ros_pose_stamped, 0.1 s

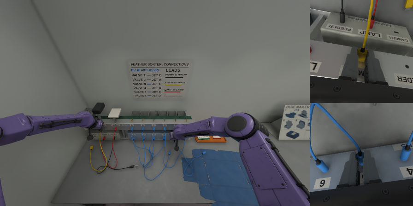R 604 -152 60, 37 1 -93, -1 100 0, 13. L 610 388 175, 39 0 -92, 0 100 0, 17. Base. Head 0 38. Camera 138 1 786, 79 0 -62, 0 -100 0
right_pose: {position: {x: 0.6037, y: -0.1522, z: 0.0598}, orientation: {x: -0.007, y: 0.982, z: 0.003, w: 0.187}}
right_gripper: {position: 0.0128}
left_pose: {position: {x: 0.6098, y: 0.3884, z: 0.1750}, orientation: {x: -0.001, y: 0.980, z: 0.000, w: 0.197}}
left_gripper: {position: 0.0170}
base: {forward: 0.0000, left: 0.0000, turn_left: 0.000}
head: {pan: 0.000, tilt: 0.665}

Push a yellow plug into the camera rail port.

right_pose: {position: {x: 0.6067, y: -0.1522, z: 0.0615}, orientation: {x: -0.007, y: 0.981, z: 0.003, w: 0.192}}
right_gripper: {position: 0.0003}
left_pose: {position: {x: 0.6059, y: 0.3881, z: 0.1750}, orientation: {x: -0.001, y: 0.981, z: 0.000, w: 0.192}}
left_gripper: {position: 0.0003}
base: {forward: 0.0001, left: 0.0000, turn_left: 0.000}
head: {pan: -0.001, tilt: 0.664}
